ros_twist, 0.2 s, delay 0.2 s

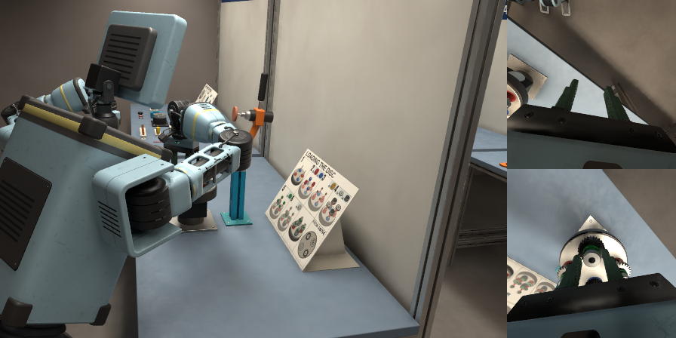R 455 94 213, 0 0 -100, -34 94 0, 38. L 388 424 255, 1 -1 -100, 13 99 -1, 48. Base. Camera -477 -1002 719, 73 61 -32, 65 -75 6

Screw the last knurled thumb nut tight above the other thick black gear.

right_twist: {linear: {x: 0.001, y: -0.002, z: 0.000}, angular: {x: 0.00, y: 0.00, z: 1.24}}
right_gripper: {position: 0.038}
left_twist: {linear: {x: 0.000, y: 0.000, z: 0.000}, angular: {x: 0.00, y: 0.00, z: 0.00}}
left_gripper: {position: 0.048}
cmd_vel: {linear: {x: 0.000, y: 0.000}, angular: {z: 0.00}}
